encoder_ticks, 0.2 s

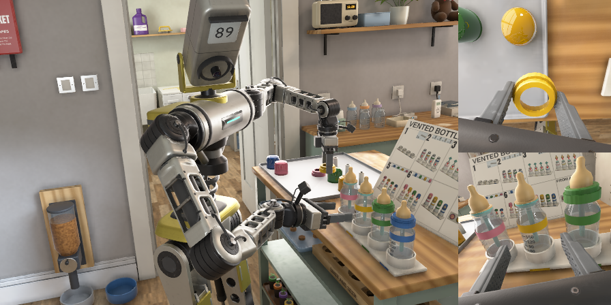R joints 44 27 -96 115 -42 -45 -91, 378 101 91, 67 73 -14, 74 -67 0, 70. L joints 89 103 -98 132 -96 83 56, 261 396 113, 0 0 -100, 45 -89 0, 56. Torso joints 487. Base. Camera 647 -977 598, -47 83 -28, 88 48 -6
2550,2350,955,3351,1568,1540,1012,70,3059,3219,931,3545,957,2994,2681,56,487,0,0,2048

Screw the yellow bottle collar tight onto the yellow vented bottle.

2550,2350,955,3351,1567,1540,1012,70,3077,3099,978,3485,1001,3042,2784,46,487,0,0,2048
